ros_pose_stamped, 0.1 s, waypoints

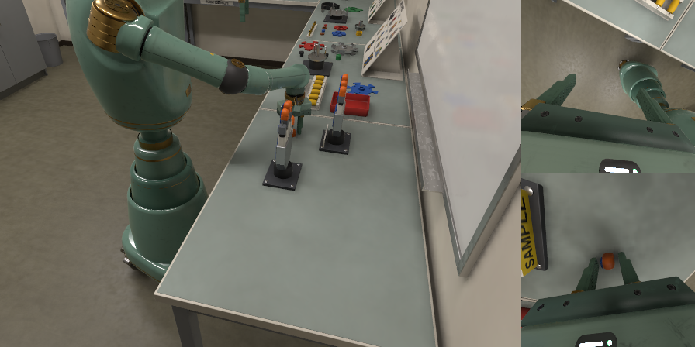R 511 15 17, 1 1 -100, -94 -33 -1, 36. L 292 438 304, 0 0 -100, 0 -100 0, 110. Base. Camera 491 -1131 711, -7 79 -61, 100 8 0
right_pose: {position: {x: 0.5113, y: 0.0148, z: 0.0171}, orientation: {x: -0.816, y: 0.578, z: -0.002, w: 0.005}}
right_gripper: {position: 0.0363}
left_pose: {position: {x: 0.2925, y: 0.4377, z: 0.3041}, orientation: {x: 1.000, y: -0.001, z: -0.001, w: 0.000}}
left_gripper: {position: 0.1100}
base: {forward: 0.0000, left: 0.0000, turn_left: 0.000}

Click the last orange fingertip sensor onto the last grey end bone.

right_pose: {position: {x: 0.5115, y: 0.0146, z: 0.0178}, orientation: {x: -0.819, y: 0.574, z: 0.000, w: 0.004}}
right_gripper: {position: 0.0003}
left_pose: {position: {x: 0.2924, y: 0.4369, z: 0.3046}, orientation: {x: 1.000, y: 0.000, z: 0.000, w: 0.000}}
base: {forward: -0.0001, left: 0.0001, turn_left: -0.001}
